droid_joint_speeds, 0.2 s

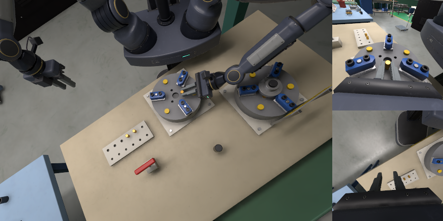R joints 12 -3 -18 111 -20 63 -22, 300 -418 292, 0 1 -100, 1 100 1, 32. L joints 45 66 38 119 8 22 58, 345 21 104, -7 -89 -46, -100 8 0, 15. Torso joints 589. Base. Camera 638 22 763, -31 -14 -94, 13 97 -19

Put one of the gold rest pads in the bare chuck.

[0.00, 0.00, 0.00, 0.00, 0.00, 0.00, 0.00, 0.71, 0.01, 0.06, -0.04, -0.03, -0.02, -0.01, -0.04, 1.00, 0.000, 0.000, 0.000, 0.00]
